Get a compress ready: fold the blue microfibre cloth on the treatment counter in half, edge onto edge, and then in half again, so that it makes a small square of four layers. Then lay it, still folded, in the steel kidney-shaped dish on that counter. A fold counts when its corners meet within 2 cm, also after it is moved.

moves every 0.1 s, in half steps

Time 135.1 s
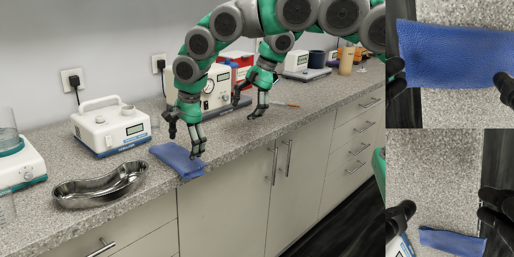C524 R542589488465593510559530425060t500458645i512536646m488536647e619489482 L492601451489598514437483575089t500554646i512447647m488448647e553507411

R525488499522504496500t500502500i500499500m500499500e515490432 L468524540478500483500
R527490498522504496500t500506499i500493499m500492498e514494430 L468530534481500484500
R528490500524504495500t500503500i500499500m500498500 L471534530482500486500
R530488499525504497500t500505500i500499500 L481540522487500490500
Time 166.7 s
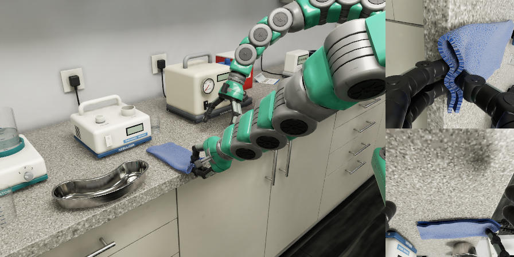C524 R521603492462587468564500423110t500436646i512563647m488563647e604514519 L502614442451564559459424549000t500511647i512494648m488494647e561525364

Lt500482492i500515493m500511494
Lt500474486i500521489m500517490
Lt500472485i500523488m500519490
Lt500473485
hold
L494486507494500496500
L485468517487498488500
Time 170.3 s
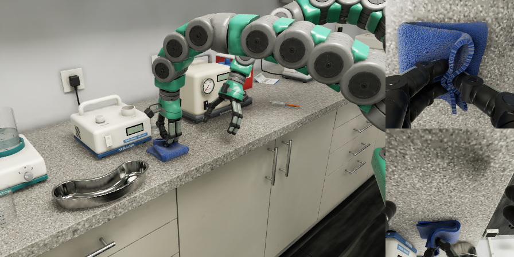C524 R521603492462587468564500423110t500436646i512563647m488563647e604514519 L479606469490599512436484575000t500509646i512493648m488493647e540524430

L499500503t500524500i500474499m500471500
L499500503t500529500i500472499m500472500
L499500503t500517499i500480499
L497500503t500509500i500490500m500492500
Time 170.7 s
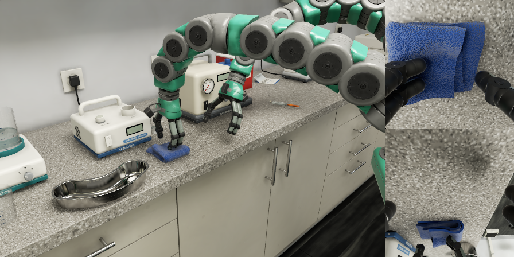C524 R521603492462587468564500423110t500436646i512563647m488563647e604514519 L479606469489599512436484575055t500537645i512466646m488465646e540525431

L496498506t500502500i500496500m500497500
L494494507
L493492509
L491486510
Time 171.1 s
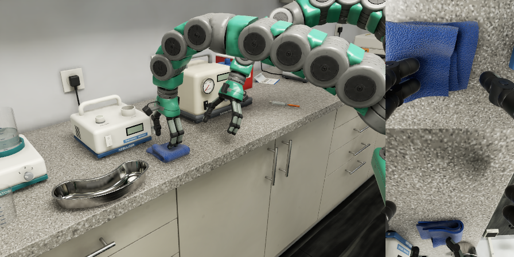C524 R521603492462587468564500423110t500436646i512563647m488563647e604514519 L477605471490599512436484575060t500539645i512462647m488462647e539526432

L491480510
L492470507
L497462503
L510458487503500503500
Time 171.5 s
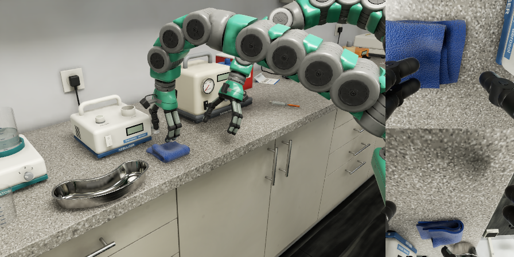C524 R521603492462587468564500423110t500436646i512563647m488563647e604514519 L476599472490599512436484575060t500539645i512462647m488462647e538527433

L523464472507500506500
R500500500 L534472459510500509500
L537484456513500510500
L538488455515500511500
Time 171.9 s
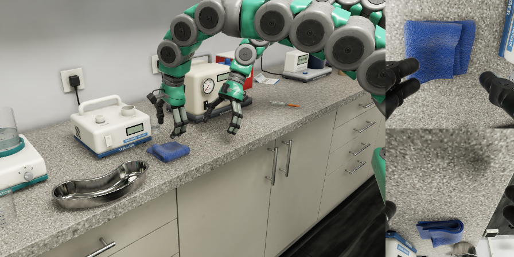C524 R521603492462587468564500424110t500436646i512563647m488563647e604514519 L482593465484597519437475574060t500539645i512462647m488462647e548512422

L537498458516500513500
L537508458516502513500
L537516456516500513500
L535516458516500513500e533488419
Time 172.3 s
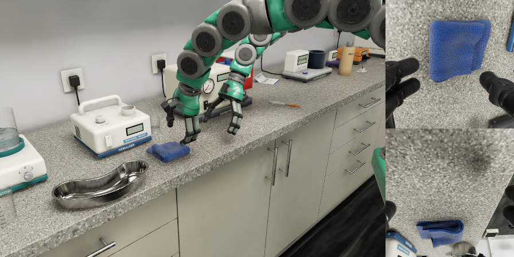C524 R521603492462587468564500423110t500436646i512563647m488563647e604514519 L489594456474592530441461570060t500539645i512462647m488462647e557504406

L532512466515500511500e528494427
L520510484
L505502492
hold
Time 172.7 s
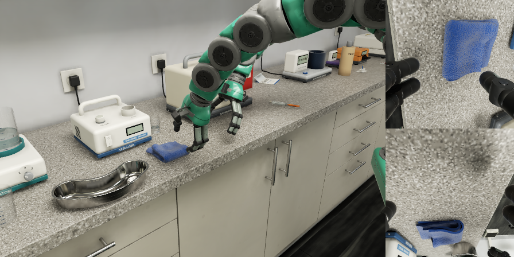C524 R521603492462587468564500423110t500436646i512563647m488563647e604514519 L494596452470588536443453567060t500539645i512462647m488462647e561503397

hold
L485504521
L470508539
L464512550
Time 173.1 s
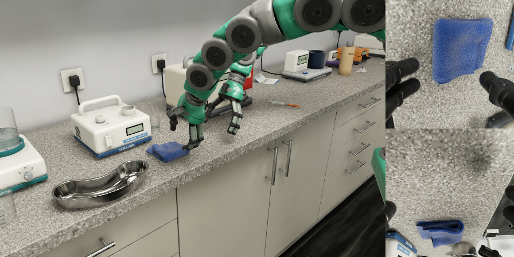C524 R521603492462587468564500423110t500436646i512563647m488563647e604514519 L490597457470588536443453567060t500539645i512462647m488462647e558505401

L465512548
L473518541
L479516528
L487520516501500502500
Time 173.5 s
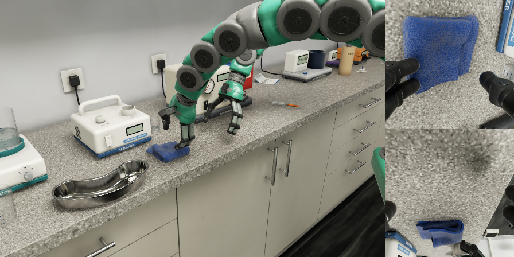C524 R521603492462587468564500423110t500436646i512563647m488563647e604514519 L484600465470589536443454567060t500539645i512462647m488462647e553510409

L494524511
L494520511
L490510513
L488504513
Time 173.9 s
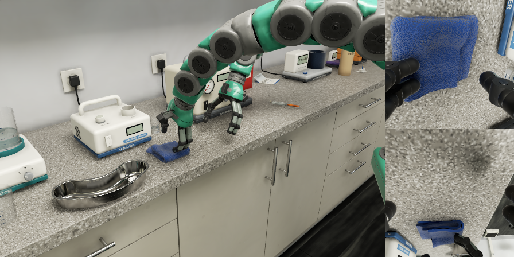C524 R521603492462587468564500423110t500436646i512563647m488563647e604514519 L482604467470589536443453568060t500539645i512462647m488462647e551513411

L488500513
L487498516
L486498514
hold
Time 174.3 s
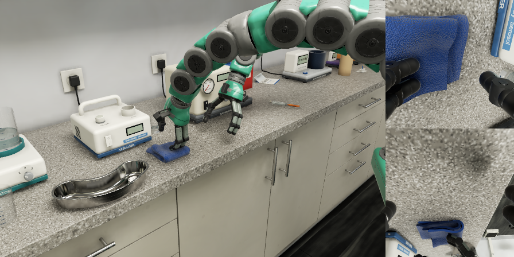C524 R521603492462587468564500423110t500436646i512563647m488563647e604514519 L480603470470588536443453567060t500539645i512462647m488462647e550515414

L499500503
hold
hold
L506482493496500495500t500503500i500497500m500497500
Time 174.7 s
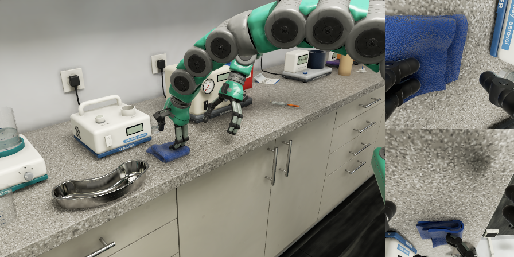C524 R521603492462587468564500423110t500436646i512563647m488563647e604514519 L480603470470589535443454568060t500539645i512462647m488462647e550515415

L511466483490500491500t500508500i500492500m500492500
L522472468485500489500t500514500i500486500m500486500
L530492454484500487500t500512500
L534506444483500485500t500508500i500492500m500492500
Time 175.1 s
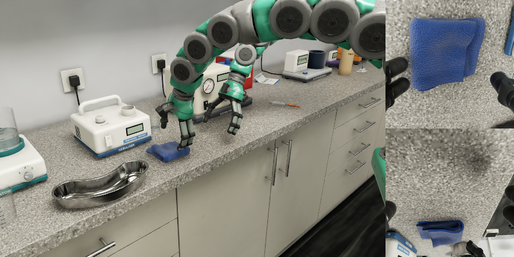C524 R521603492462587468564500423110t500436646i512563647m488563647e604514519 L485600462478594527439465571085t500552645i512449647m488449647e551511414

L533512442484500487500
L536516439483500485500
L536518443483500485500i500499500
L529520452485500489500
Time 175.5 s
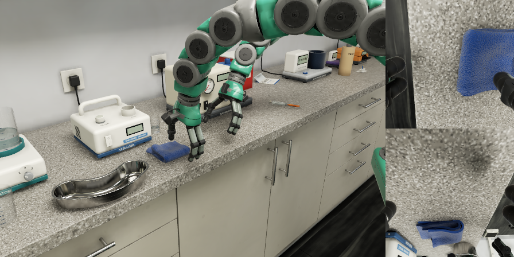C524 R521603492462587468564500423110t500436646i512563647m488563647e604514519 L492602451485597517437477574089t500554645i512448647m488448647e553509411

L521524466487500490500
L512526482
L504528494
L499528498
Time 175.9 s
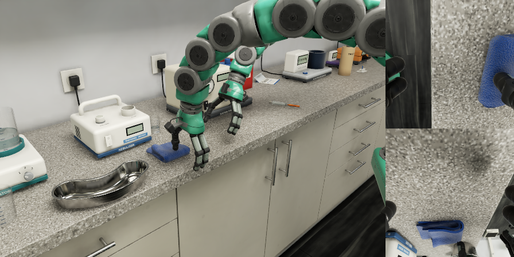C524 R521603492462587468564500423110t500436646i512563647m488563647e604514519 L495608447490599512436484575089t500554645i512447647m488448647e552510411

L498526501
L498514501
hold
hold
hold
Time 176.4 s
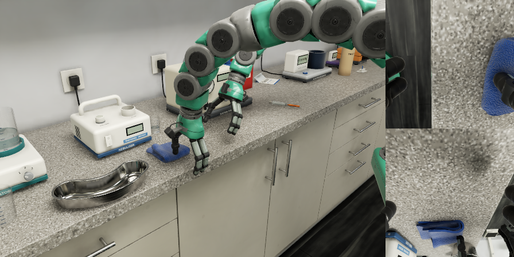C524 R521603492462587468564500423110t500436646i512563647m488563647e604514519 L495611447490599512436484575089t500554645i512447647m488448647e551512412

L496500506
L492500512
L488500513
L490500513
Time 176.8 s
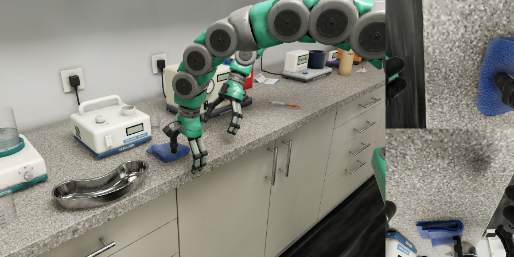C524 R521603492462587468564500423110t500436646i512563647m488563647e604514519 L493611448490599512436484575089t500554645i512447647m488448647e550513413

L492500512
L492500514
L491500514
L490500513
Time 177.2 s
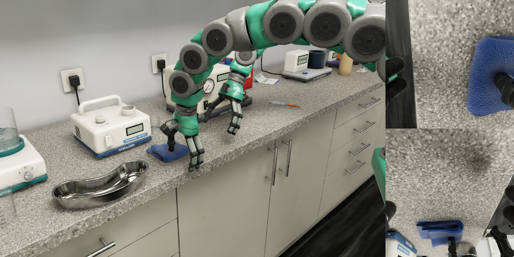C524 R521603492462587468564500423110t500436646i512563647m488563647e604514519 L491611451490599512436485575089t500554645i512447647m488448647e548514416

L492500507
hold
hold
hold
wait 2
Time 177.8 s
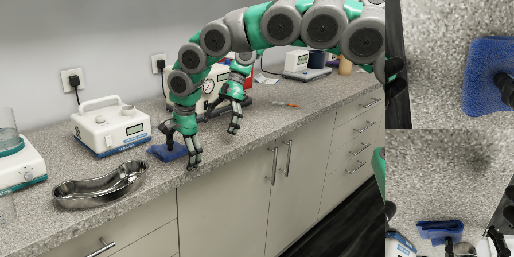C524 R521603492462587468564500423110t500436646i512563647m488563647e604514519 L490611452490599512436484575089t500554645i512447647m488448647e548515416

Re505510507
Rt500502500m500499500e506516510 Lt500498500i500501500m500501500
R494498496500510496500t500508500i500495500m500494500 L503486497503500501500t500494500i500505500m500505500
R488494492499524492500t500513500i500489500m500489500 L508466493506500504500
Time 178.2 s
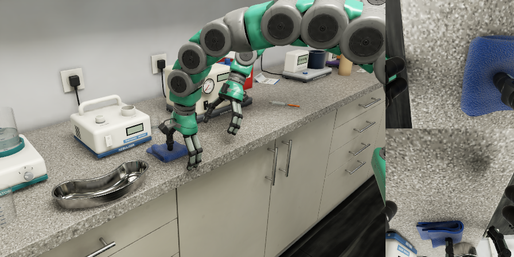C524 R521603492462587468563499422107t500438646i512562647m488562647e604516519 L490610452489599512436484575087t500552645i512448647m488449647e548514416

R485492489500534489500m500489500 L511454479510500509500t500496500i500505500m500505500
R485492489499536487500i500489500m500489500 L513456463513500512500i500504500m500504500
R484494487499536485500t500504500i500489500m500489500 L519464437518500514500t500499500e539460395
R484494487499536485500t500503500i500489500m500488500 L520474417522500517500t500498500
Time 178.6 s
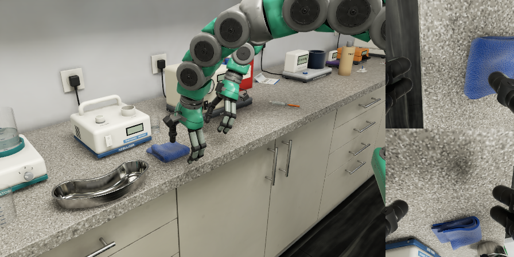C524 R518602490463590477541493409083t500449646i512549647m488548647e599510510 L493601444481596522438471573078t500548645i512454647m488454647e556506402

R484494487499536487500t500505500i500489500m500488500 L524480407525502520500i500503500m500503500
R483494489499536487500t500507500i500489500m500488500 L524484401528502521500t500501500i500501500m500501500
R483492489499534487500t500509500i500488500m500488500 L518492403528500521500t500500501i500499500m500499500
R482490488499534487500t500509500i500489500m500495500 L509502402525500520500t500499500i500499500m500499500
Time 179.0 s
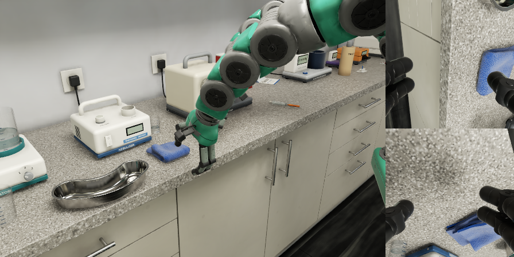C524 R514601487468593485516490402063t500456646i512536647m488534647e593507500 L497597425467586539445449566076t500548645i512455647m488455647e566503370

R484492487499536487500t500509500i500494500m500495500 L500516401522500519500t500499500
R484496487499536485500t500512500i500495500m500496500 L498522406522500517500
R483496489499536487500t500503499i500496499m500496499 L498524422518500514500
R480496488498536488500t500501500i500498500m500499500 L494520440513500512500
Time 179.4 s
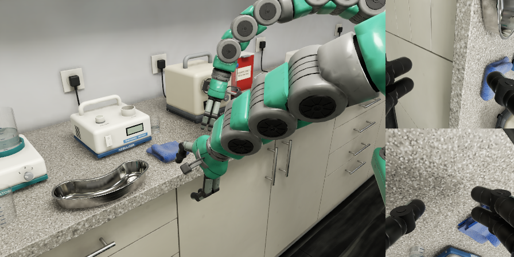C524 R511599485474596492489489401045t500467646i512529647m488529647e587506491 L497601407456574552453432556075t500547645i512454647m488455647e572515342

R475498480498536488500t500504500m500499500 L496512463507500506500
R458502469496536489500t500508499i500495499m500495499 L501506485503500501500
R448508460494534490500t500501500i500500499m500499500
R443510458492534490500t500502500i500501500
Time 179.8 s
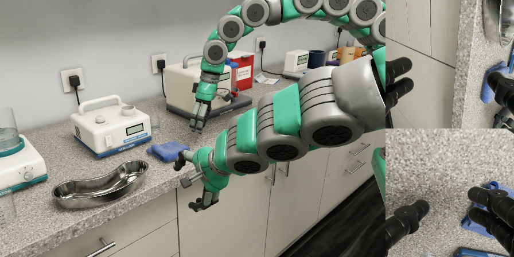C524 R503600479480598495463488408038t500471645i512525646m488526646e577510482 L496602402454570554455429554075t500547645i512454647m488455647e573520335

R444510460492536490500
R444510460495536491500
R443510458495536491500
R443510458492536490500
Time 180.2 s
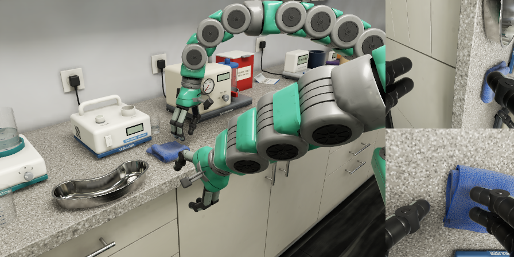C524 R492601470486599494440487421040t500471645i512528647m488527647e563520474 L496602402454571554454429554075t500547645i512454647m488455647e573519335

R448514466494532490500
R459516471498526490500
R471518479503518490500e449576479
R483524489506508489500e454576488
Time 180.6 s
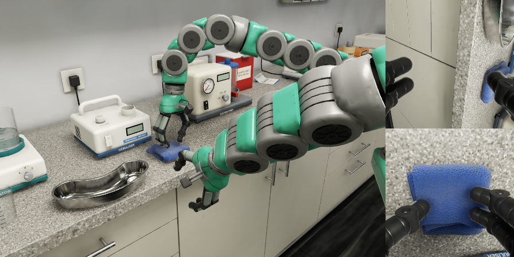C524 R483604464493600494425491435040t500471645i512528647m488527647e551537467 L496602402454571554454429554075t500547645i512454647m488455647e573519335

R495528498511502489500e462578491
R501520497508500493500
hold
hold
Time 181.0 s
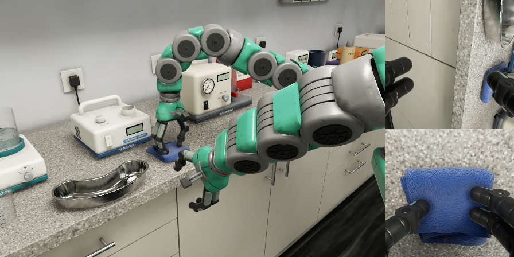C524 R483608463498600500424498435040t500471645i512528647m488527647e546547466 L496602402454571554454429554075t500547645i512454647m488455647e573519335

hold
R500502500
hold
R502502499499500498500
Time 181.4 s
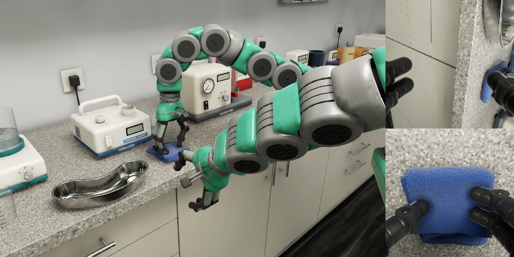C524 R483608464498600499424498435040t500471645i512528647m488527647e546547466 L496602402454571554454429554075t500547645i512454647m488455647e573519335

R502504499
R500504500
R498504501
R498504501
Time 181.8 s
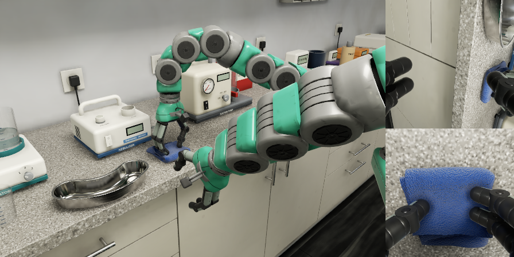C524 R483609463499600499424499435040t500471645i512528647m488527647e545549467 L496602402454571554454429554075t500547645i512454647m488455647e573519335

R500506500
R501506502
R501506502
hold
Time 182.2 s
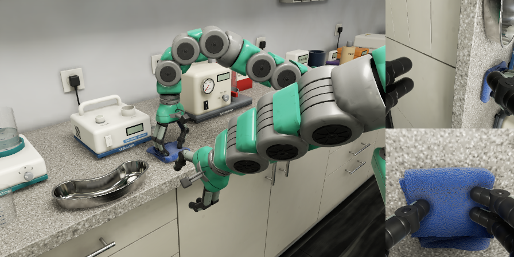C524 R483610464499600499424499435039t500471645i512528647m488528647e545548467 L496602402454571554454429554075t500547645i512454647m488455647e573519335

Rt500499500
hold
Rm500501500
hold
R499504498500508500500
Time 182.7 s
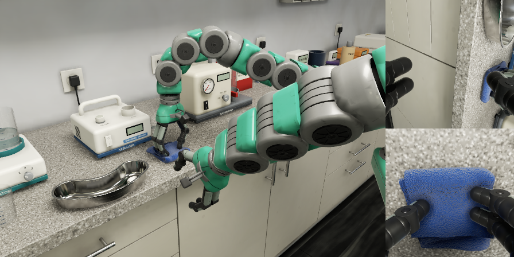C524 R483610464499600499424499435040t500471645i512528647m488528646e545548467 L496602402454571554454429554075t500547645i512454647m488455647e573519335

R499504496500522500500
R500504496500534500500
R502506495500538500500
R503504492500538500500
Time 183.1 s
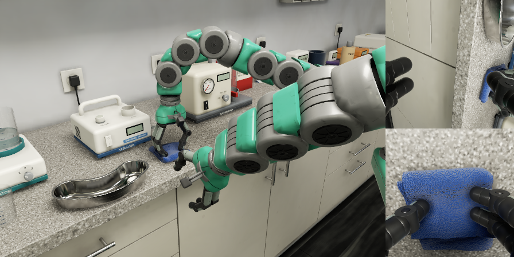C524 R483611463499600499411499455040t500471645i512527647m488528646e546547465 L496602402454571554454429554075t500547645i512454647m488455647e573519335

R503504492500538500500
R504502494500540500500t500499501i500501500
R506502493500540500500
R505502492502540499500t500498501
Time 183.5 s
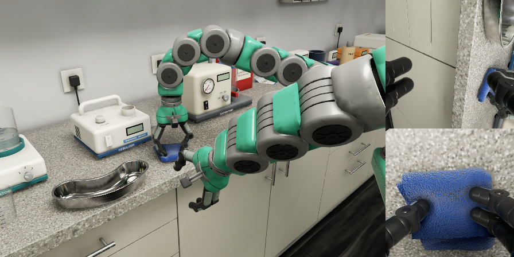C524 R484611462499600499402498481039t500472646i512527646m488528646e547544463 L496602402454571554454429554075t500547645i512454647m488455647e573519335

R503502492502540499500
R503504492500538500500i500502500
R506504493500538500500
R506504493500540500500
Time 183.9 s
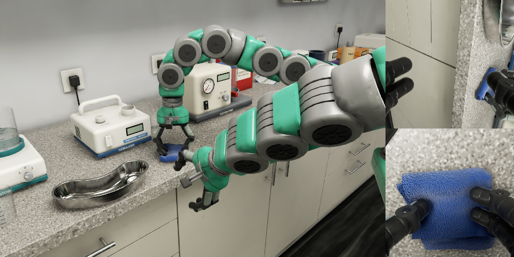C524 R485611460499600500400499509040t500471646i512528646m488528646e548543461 L496602402454571554454429554075t500547645i512454647m488455647e573519335

R503504492500540500500m500500501
R503504492500538500500i500502501m500499501
R503504492500538500500t500498500
R504504494500540500500m500499500
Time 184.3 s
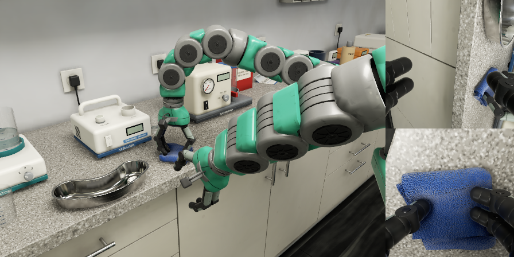C524 R486611459498600500406499535040t500471646i512528646m488528647e549543459 L496602402454571554454429554075t500547645i512454647m488455647e573519335

R504504494500540500500
R503504492500540500500
R505504492502538499500
R506506493502540499500
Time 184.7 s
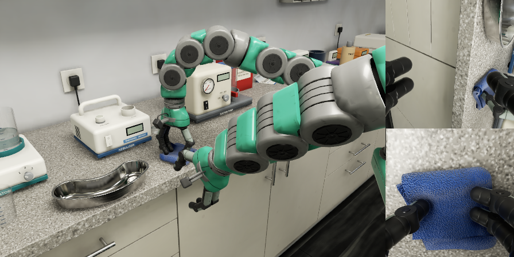C524 R486611458498600501418498557040t500471645i512528646m488528647e550544456 L496602402454571554454429554075t500547645i512454647m488455647e573519335

R505504492500540500500i500501501
R503504492500538500500t500497501
R503504492500538500500
R503504492500540500500
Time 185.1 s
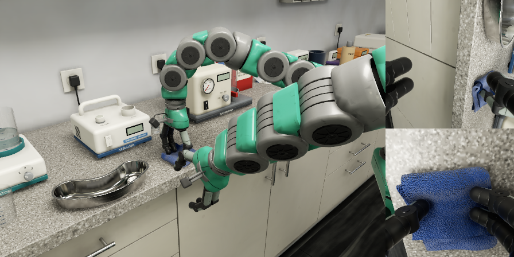C524 R487611457498600501439498579040t500471645i512528647m488528647e550546454 L496602402454571554454429554075t500547645i512454647m488455647e573519335

R505504492499540498500
R506504493499540498500m500500499
R506504493500540500500
R503504492500538500500
